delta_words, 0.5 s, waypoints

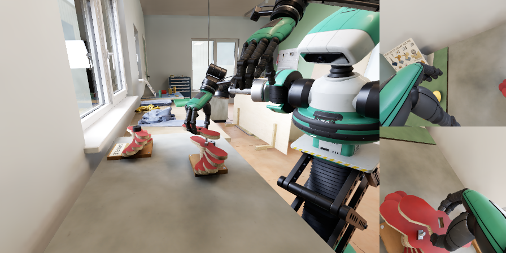R 31 206 651, 0 100 0, -76 0 -65, 45, tips 15 15 124, 24 74 125, 6 75 126, -10 43 56, -22 42 51. L 155 29 444, 0 100 0, 84 0 55, 96, tips 15 12 123, 21 -106 124, 4 -106 125, -13 -107 122, -28 -104 102. Base. Camera 362, -1 29 96, 100 2 0

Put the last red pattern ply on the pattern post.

R right 1 down 8 away 3 tipaway 1 cw 2 close 15t501521496i499489498m500489497r500499500l501500500 L down 1 near 1 B500500500
